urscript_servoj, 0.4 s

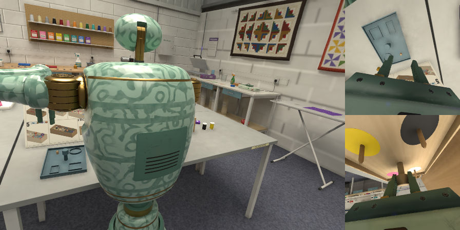R joints 97 22 -108 75 125 -143 19, 550 -283 985, -3 -71 -70, 100 -4 -1, 27. L joints 97 67 -90 122 125 -109 50, 400 301 1011, 0 0 -100, 64 77 0, 49. Torso joints 339. Base. Camera -590 285 1368, 78 -54 -31, -54 -84 10
servoj([1.6977, 0.3907, -1.8810, 1.3072, 2.1834, -2.4954, 0.3366]) # right
rq_move(192) # right
servoj([1.6971, 1.1764, -1.5783, 2.1349, 2.1842, -1.9100, 0.8808]) # left
rq_move(141) # left
set_torso([0.339])
set_base([0.000, 0.000, 0.0000])

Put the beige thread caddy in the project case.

servoj([1.6927, 0.3421, -1.8809, 1.2643, 2.1920, -2.4908, 0.3393]) # right
rq_move(255) # right
servoj([1.6961, 1.1778, -1.5777, 2.1348, 2.1838, -1.9084, 0.8784]) # left
set_base([0.000, 0.000, -0.0005])
